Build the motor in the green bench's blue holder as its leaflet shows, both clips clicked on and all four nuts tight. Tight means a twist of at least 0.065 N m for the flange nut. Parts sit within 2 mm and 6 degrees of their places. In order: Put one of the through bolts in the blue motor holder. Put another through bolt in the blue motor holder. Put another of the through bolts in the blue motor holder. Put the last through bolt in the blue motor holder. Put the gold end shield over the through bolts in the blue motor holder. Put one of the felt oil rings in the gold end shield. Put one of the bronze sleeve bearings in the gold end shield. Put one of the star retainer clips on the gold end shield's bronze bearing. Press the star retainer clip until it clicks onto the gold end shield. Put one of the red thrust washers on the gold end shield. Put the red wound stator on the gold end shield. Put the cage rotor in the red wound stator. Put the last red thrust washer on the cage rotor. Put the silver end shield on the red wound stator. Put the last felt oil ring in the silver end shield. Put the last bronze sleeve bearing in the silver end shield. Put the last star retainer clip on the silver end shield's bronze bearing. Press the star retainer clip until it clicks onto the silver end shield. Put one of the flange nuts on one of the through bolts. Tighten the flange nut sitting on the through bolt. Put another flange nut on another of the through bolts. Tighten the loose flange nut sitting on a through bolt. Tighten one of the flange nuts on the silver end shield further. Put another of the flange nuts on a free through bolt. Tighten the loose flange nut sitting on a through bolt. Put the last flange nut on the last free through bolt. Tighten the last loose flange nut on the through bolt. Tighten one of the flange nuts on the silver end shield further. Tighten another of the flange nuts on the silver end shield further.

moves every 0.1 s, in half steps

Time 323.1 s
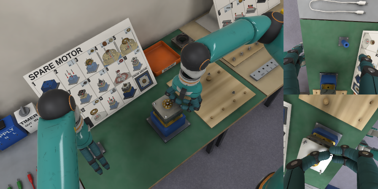C556 R521662347490599502586510450000t500490629i512505629m488510631e588621384 L450650307500600500444500583126t500576646i512426647m488426647e469609237

R504500496490592502500e506488500
R505500494490612502500t500505497m500494497
R504500496487616502500
R500500494487616502500e501490499
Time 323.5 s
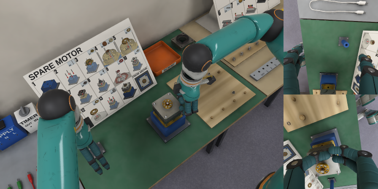C556 R522662346490599502522504402000t500491629i512504628m488510631e589620384 L450650307500600500444500583126t500576646i512426647m488426647e469609237

R500500494487616502500
R498500493487618502500e501482496
R498502493487618502500
R497500495489616501500
